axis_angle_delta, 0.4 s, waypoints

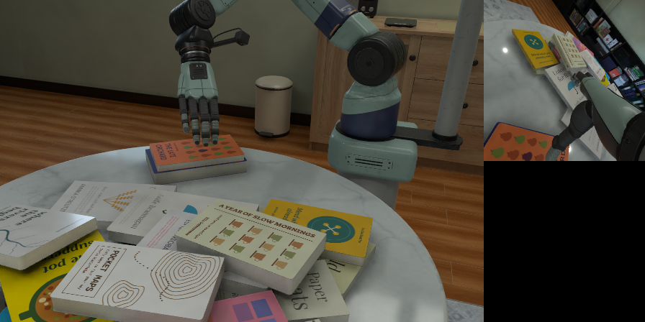R 318 377 139, 0 -1 -100, -48 88 -1, 96, tips 15 -36 106, 21 130 107, 4 130 108, -12 131 105, -31 125 84. Camera -39 1197 505, 29 -85 -44, -94 -33 1

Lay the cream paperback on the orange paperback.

position: -10.4 13.3 0.7; rotation: 0.02 -0.01 -1.00 14.7; thumb: 0.0 0.0 0.0; index: 0.0 0.0 0.0; middle: 0.0 0.0 0.0; ring: 0.0 0.0 0.0; little: 0.0 0.0 0.0
